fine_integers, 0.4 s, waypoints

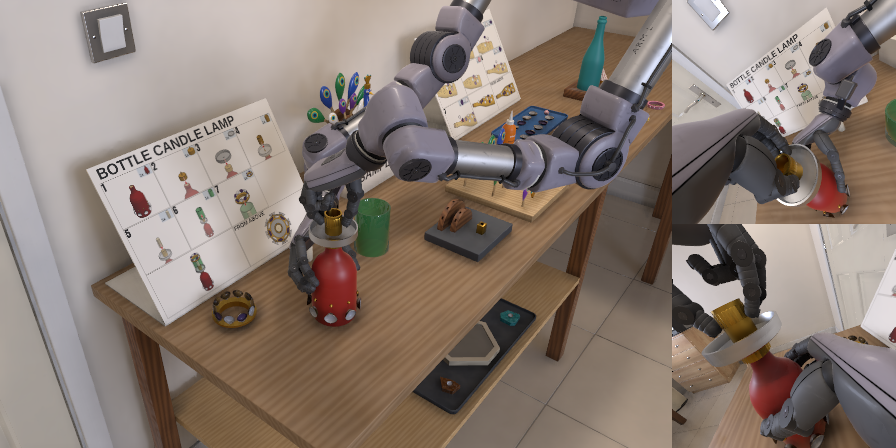R 561 91 90, -22 84 -50, 97 25 0, 73, tips 15 4 125, 25 91 126, 5 92 125, -15 90 122, -37 88 109. L 560 93 207, 0 0 -100, -72 69 0, 26, tips 15 -26 124, 22 -68 126, 5 -66 125, -11 -40 65, -27 -38 59. Base. Camera 851 900 742, -29 -79 -54, -94 35 -1
56109,9131,8963,-13407,-17416,-7748,7312,1503,382,12490,2456,9144,12561,500,9244,12526,-1462,8980,12172,-3658,8758,10911,55979,9310,20677,-12337,28876,62,2615,1526,-2575,12445,2230,-6750,12555,500,-6628,12521,-1131,-4000,6526,-2712,-3794,5906,0,0,0

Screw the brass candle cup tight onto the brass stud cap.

56069,9127,8959,-13396,-17397,-7729,5811,1724,3303,12210,2458,7570,12571,400,8241,12453,-1562,8531,12182,-3679,8759,10909,56007,9291,20770,-14074,28030,44,686,1651,-4247,11963,2169,-5948,12323,500,-5875,12199,-1131,-4010,6315,-2713,-3799,5731,1,4,0
